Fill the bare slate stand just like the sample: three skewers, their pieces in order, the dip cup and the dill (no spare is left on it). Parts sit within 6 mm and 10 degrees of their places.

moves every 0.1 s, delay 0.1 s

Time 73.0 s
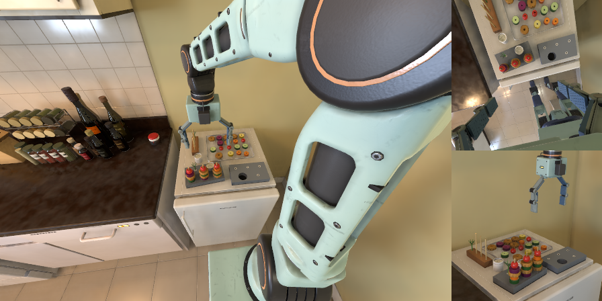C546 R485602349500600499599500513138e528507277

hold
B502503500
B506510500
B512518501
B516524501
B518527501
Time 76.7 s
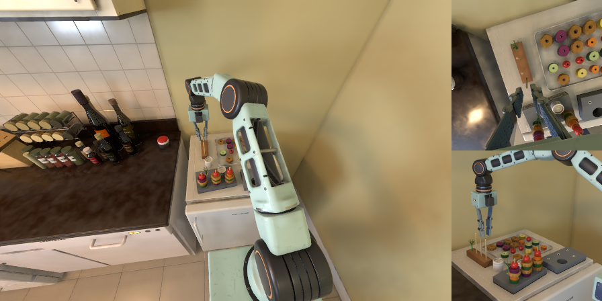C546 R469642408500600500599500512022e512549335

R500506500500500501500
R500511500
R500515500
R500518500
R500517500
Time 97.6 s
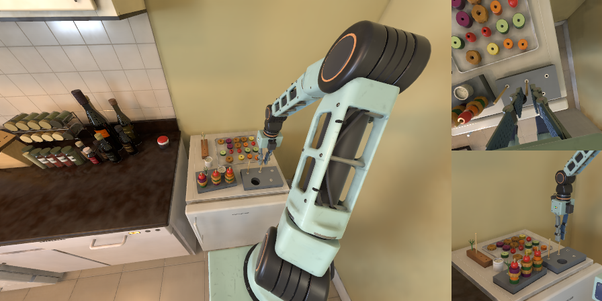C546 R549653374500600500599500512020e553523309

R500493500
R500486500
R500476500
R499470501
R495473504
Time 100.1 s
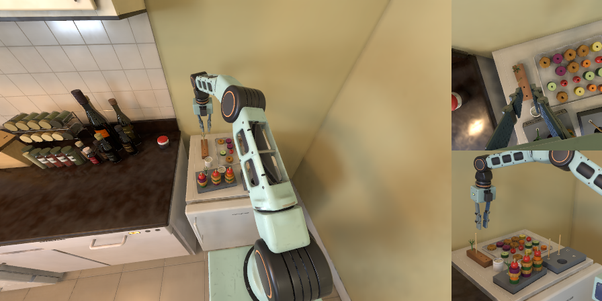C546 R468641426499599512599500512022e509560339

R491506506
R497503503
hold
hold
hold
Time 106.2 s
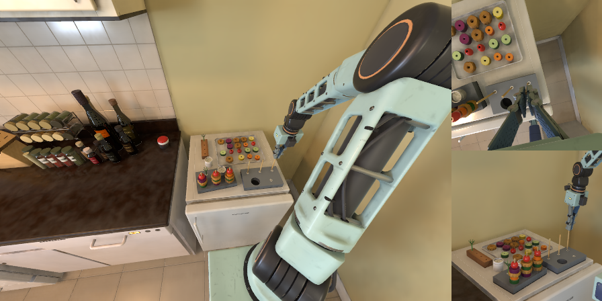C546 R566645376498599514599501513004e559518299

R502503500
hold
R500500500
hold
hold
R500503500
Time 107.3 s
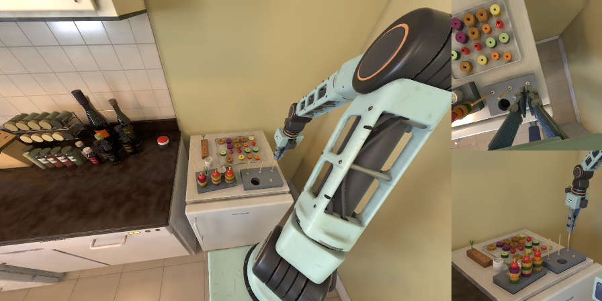C546 R566648376498599514599500512004e560520300

hold
R500504500
R500508500
R500510500
R500508500
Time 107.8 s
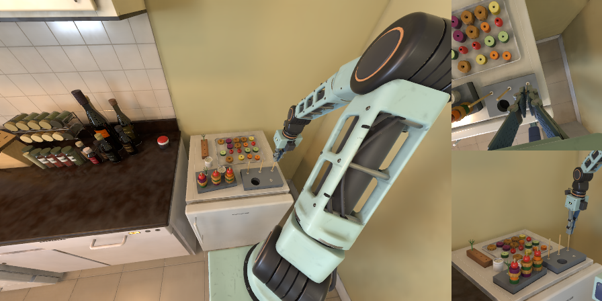C546 R566651376498599514599500513004e561521302

R500507500
R500505500
hold
hold
R501501500500500500514
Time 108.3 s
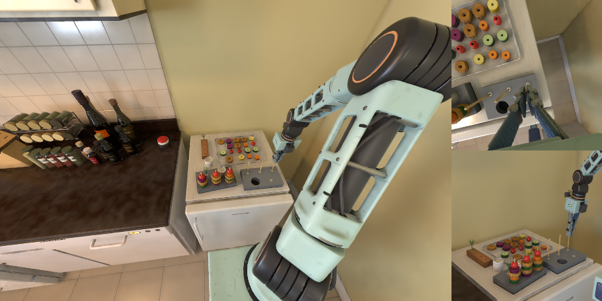C546 R566652376498599514599500513004e561521303

hold
hold
hold
hold
hold
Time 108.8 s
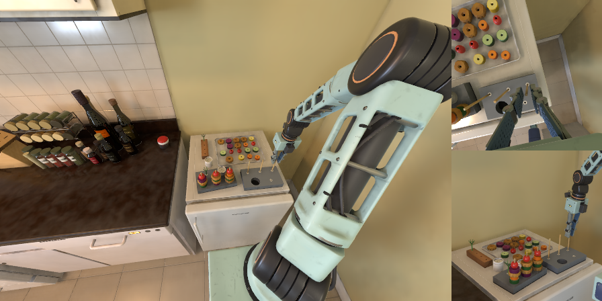C546 R566653376498599514599500513020e561521303

hold
hold
R500493500
R499484500
R496473501499500500500
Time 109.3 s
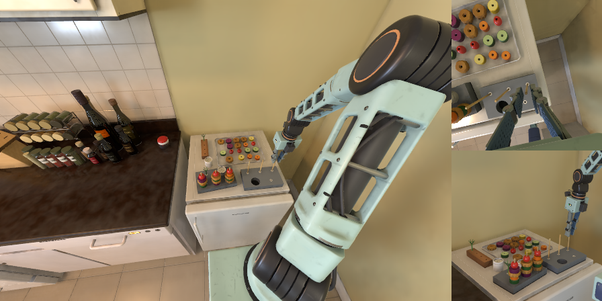C546 R566648376498599514599500512020e560520301

R492467503
R484471507498500500500
R475481511498500500535
R464493516498500500500
R456504519497500500500
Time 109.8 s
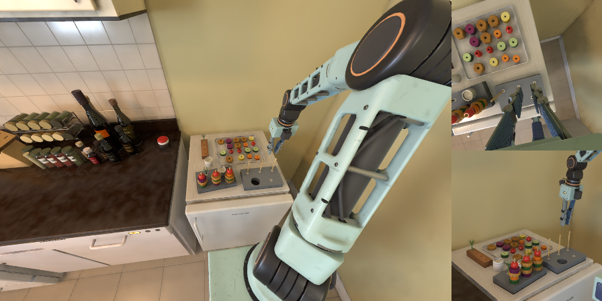C546 R555637380498599511599500512033e554517300

R454513520497500500500
R454519519497500500500e490516529
R456523518497500500500
R457525518498500500500
R458528518498500500500
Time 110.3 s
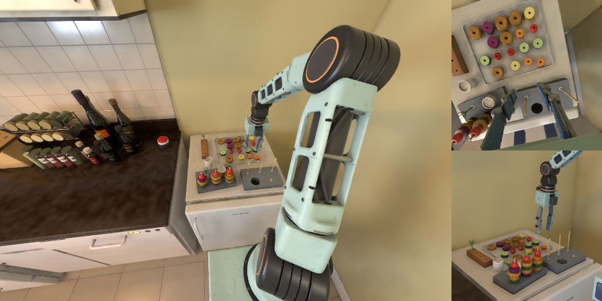C546 R528649391499600504599501512055e546527317

R459529517498500500500
R462530516498500500500
R465530515498500500500
R471526512
R478522509500500500500
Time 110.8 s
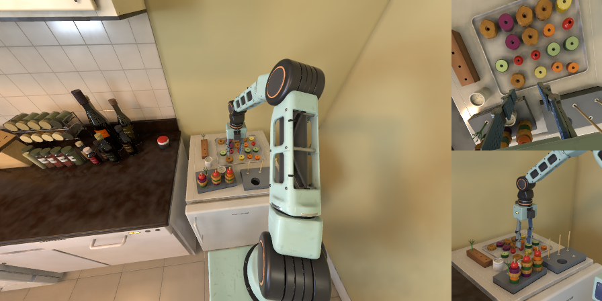C546 R510664398500600499599500512055e536541332

R487516506
R494511503
R498505501
hold
R500500500
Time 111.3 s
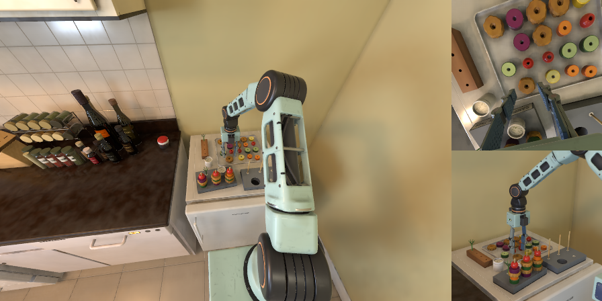C546 R507669400500600500599500512055e533545335

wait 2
R500502500
R500505500
R501510500
R501513500
R500515500
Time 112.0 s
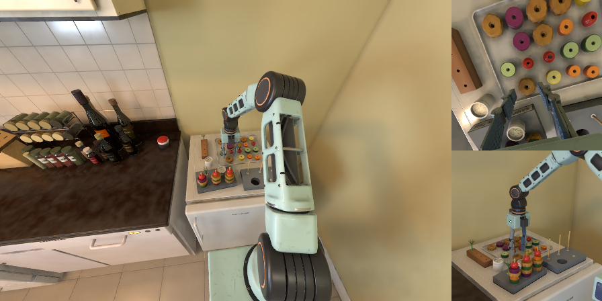C546 R507673400499600500599501512055e533547336

R500515500
R500511500
R499506501
hold
hold
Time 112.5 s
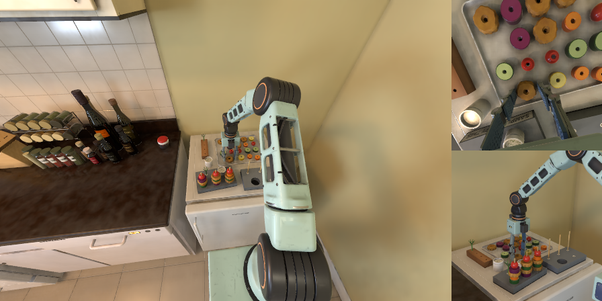C546 R507678400499600500599501512055e533550338

R500500499500500500484
hold
hold
hold
hold
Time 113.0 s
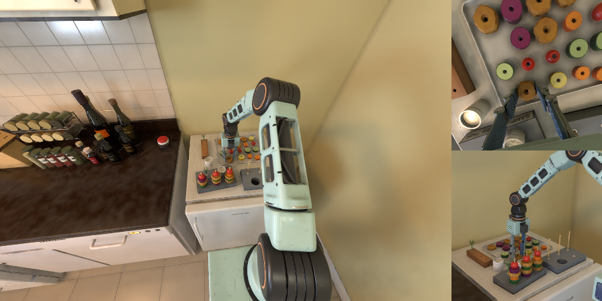C546 R507678400499600500599501512046e533550338

hold
R500500500500500500493
R500500500500500500504
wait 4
R500494500
R501486499
R504474496
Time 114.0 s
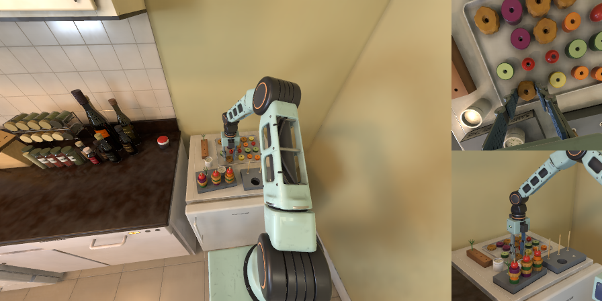C546 R507673400499600500599501512045e533548337

R508465492
R514461486e514472479
R520461481
R524463477
R525465476
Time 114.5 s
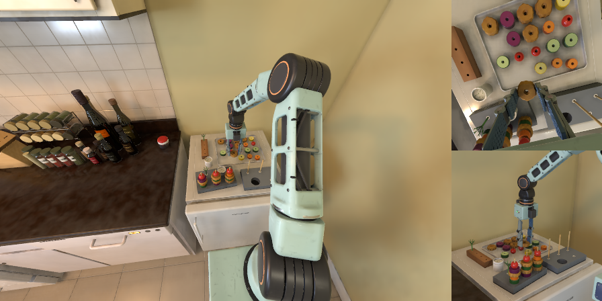C546 R517652390499600501599501512045e539532324

R524469476
R523473477
R520478480
R516483484
R511489490
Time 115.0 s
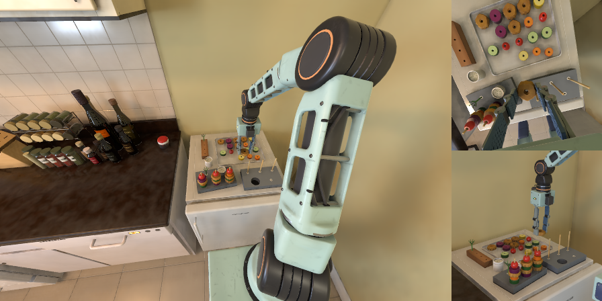C546 R527640381499600501599501512045e544520309

R507494494
R503497497
hold
hold
hold
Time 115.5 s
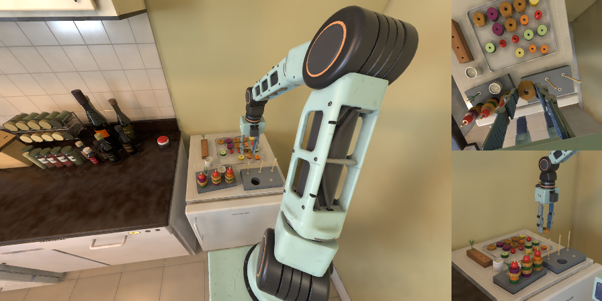C546 R529639379500600500599500512045e544519307

R502501496
R503501492
R504503487
R505505486
R505507488
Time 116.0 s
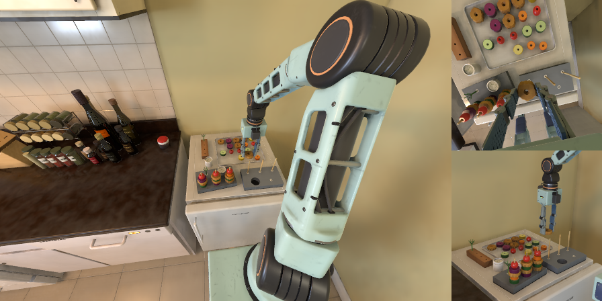C546 R531640373499600500599501512045e545517304

R503508492499500500500
R501508497
R500508499
R500510499
R500512500
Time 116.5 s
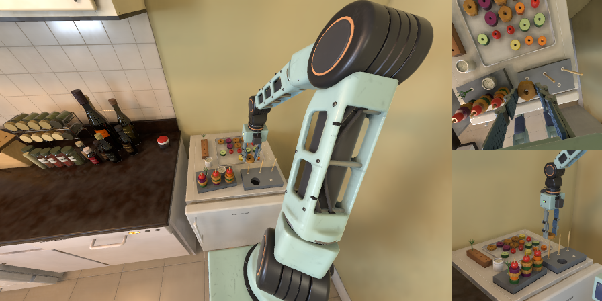C546 R531646372499600499599501512045e545518305

R500516501
R500521500
R501525500
R501527500
R500529500
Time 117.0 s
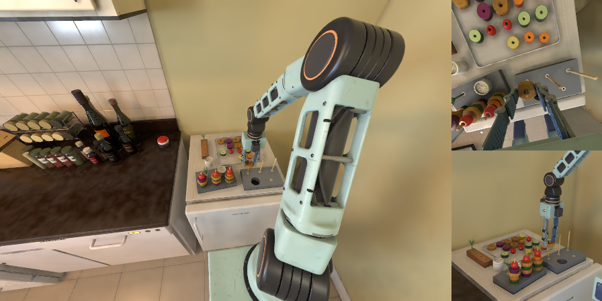C546 R531657372499600499599501512045e546523312

R500528500
R500525500e503512514
R500521500
R500516500
R500511500
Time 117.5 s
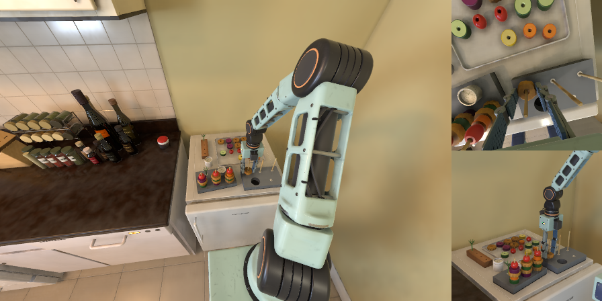C546 R531670372499600499599501512045e546530320

R501505500
hold
R500501500
hold
hold
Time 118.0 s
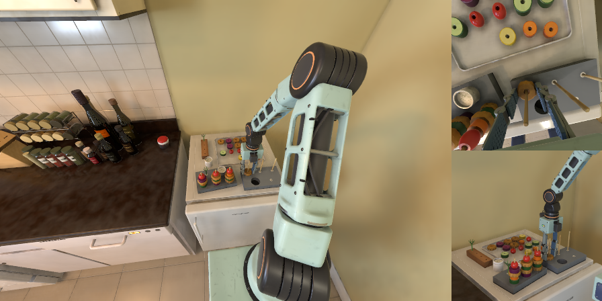C546 R531671372499600499599501512045e546530321

R500501500500500500514
R500501500500500500510
hold
hold
hold
hold
